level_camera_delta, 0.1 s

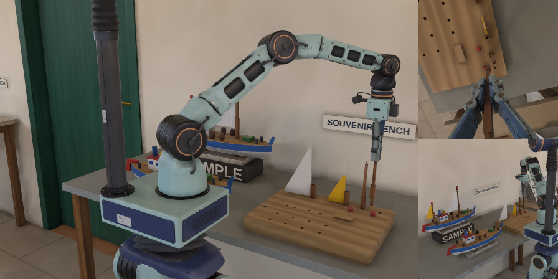R 522 406 1290, 0 100 0, 56 0 83, 7. Base. Camera 609, 0 26 97, 100 1 0

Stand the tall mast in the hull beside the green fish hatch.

R447485502499500500494 B500500500
